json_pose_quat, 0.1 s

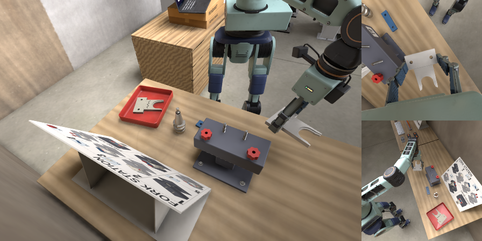R 618 55 156, -12 -12 -99, -70 72 0, 89. Camera 1001 -170 579, -63 -13 -76, -13 99 -7
{"arm": {"position": [0.618, 0.055, 0.156], "rotation": [0.078, 0.375, -0.923, 0.032], "gripper": 0.089}}

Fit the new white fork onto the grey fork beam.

{"arm": {"position": [0.616, 0.046, 0.167], "rotation": [0.079, 0.447, -0.890, 0.039], "gripper": 0.079}}
